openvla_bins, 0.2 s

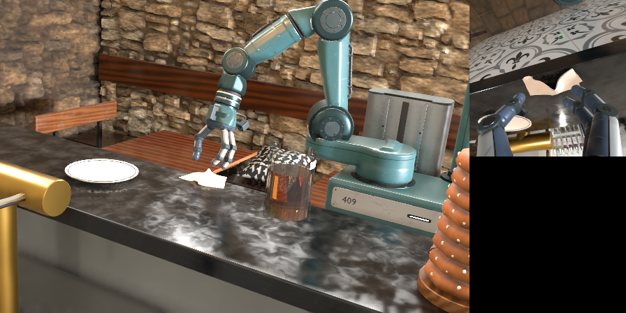R -59 5 1327, -30 95 -3, 73 21 -65, 59, tips 0 -40 122, 10 40 123, -10 27 122. Camera 435, 9 -95 -28

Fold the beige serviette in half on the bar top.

127 128 127 128 128 128 142 128 128 128 128 128 128 128 128 128
